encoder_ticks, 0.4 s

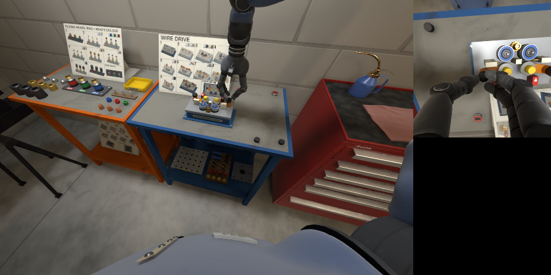R joints 127 32 -123 112 -68 24 102, 715 -162 125, -1 0 -100, 45 89 0, 10, tips 0 -17 177, 15 16 178, -15 15 178. Torso joints 606. Base. Camera 133 -11 536, 63 -4 -77, -7 -100 0
3491,2411,648,3318,1277,2324,3208,10,0,-17,177,15,16,178,-15,15,178,606,0,0,2048

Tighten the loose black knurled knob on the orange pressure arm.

3519,2394,603,3317,1320,2337,2707,10,0,-17,177,15,16,178,-15,16,178,606,0,0,2048
